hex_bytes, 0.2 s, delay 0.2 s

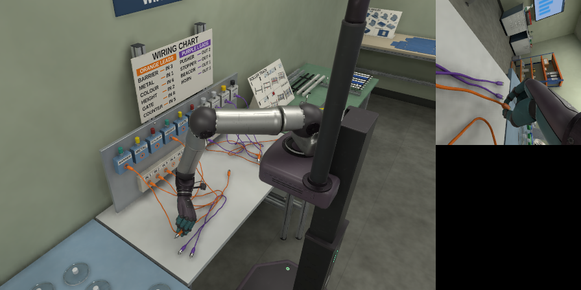R -149 1002 828, -43 82 -38, 57 -8 -82, 0, tips 12 36 123, 18 59 125, 7 44 65, -10 41 57, -22 41 52. Base. Camera 1055, 0 58 82, 100 0 0

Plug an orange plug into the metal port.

70A67D6819EA7B8AABFFF800800800800800800800800800800800800800800800800800800
